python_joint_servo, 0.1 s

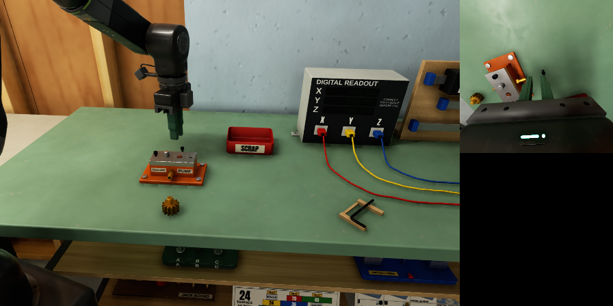R joints 2 34 86 0 60 -96, 544 -82 75, 0 0 -100, 100 7 0, 16. Torso joints 439. Camera -69 -455 415, 82 30 -49, 35 -94 2
arm.servo_j([0.034, 0.594, 1.505, -0.001, 1.039, -1.670])
arm.gripper.move(0.016)
torso.move(0.439)

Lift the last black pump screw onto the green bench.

arm.servo_j([0.034, 0.566, 1.524, -0.001, 1.050, -1.521])
